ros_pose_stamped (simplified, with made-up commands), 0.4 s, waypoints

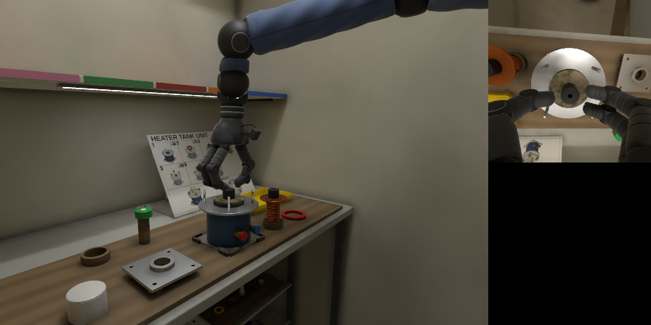R 877 -200 153, 0 6 -100, 0 100 6, 43, tips 0 -34 159, 15 32 160, -15 32 160. Base. Camera 369 310 344, 66 -73 -17, -74 -67 1
pose: {position: {x: 0.8769, y: -0.2001, z: 0.1535}, orientation: {x: 0.001, y: -1.000, z: -0.028, w: 0.001}}
gripper: {position: 0.0435}
thumb: {thumb_x: 0.0000, thumb_y: -0.0337, thumb_z: 0.1586}
index: {index_x: 0.0152, index_y: 0.0322, index_z: 0.1597}
middle: {middle_x: -0.0152, middle_y: 0.0323, middle_z: 0.1597}
base: {forward: 0.0000, left: 0.0000, turn_left: 0.000}

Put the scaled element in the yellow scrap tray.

pose: {position: {x: 0.8766, y: -0.2000, z: 0.1336}, orientation: {x: 0.001, y: -1.000, z: -0.028, w: -0.001}}
thumb: {thumb_x: 0.0000, thumb_y: -0.0340, thumb_z: 0.1593}
index: {index_x: 0.0152, index_y: 0.0324, index_z: 0.1596}
middle: {middle_x: -0.0152, middle_y: 0.0326, middle_z: 0.1596}
